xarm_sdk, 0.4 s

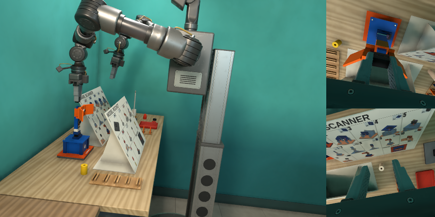R 478 -252 360, 21 0 -98, 1 -100 0, 42. L 552 113 285, 0 0 -100, 1 -100 0, 27. Base. Camera 120 1257 546, 2 -97 -23, -99 -4 10
right.set_servo_cartesian([477.5, -252.2, 360.4, -179.8, -12.1, 0.4])
right.set_gripper_position(324)
left.set_servo_cartesian([551.9, 112.7, 284.7, -179.9, 0.3, 0.4])
left.set_gripper_position(211)
base.move(0.0, 0.0, 0.0)

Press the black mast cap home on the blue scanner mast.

right.set_servo_cartesian([476.8, -252.0, 360.8, -179.8, -12.1, 0.4])
left.set_servo_cartesian([552.0, 112.3, 275.8, -179.9, -0.1, 0.5])
left.set_gripper_position(0)
